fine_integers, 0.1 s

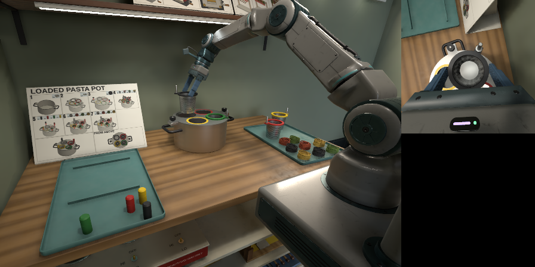R 724 164 1124, 5 47 -88, 99 -12 -1, 89. Base. Camera -141 531 1308, 83 -42 -38, -44 -90 2
72384,16389,112389,-20703,-18396,-5090,8910,0,0,0

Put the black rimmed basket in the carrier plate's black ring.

73428,16689,111669,-20684,-18408,-5194,7910,0,0,-1
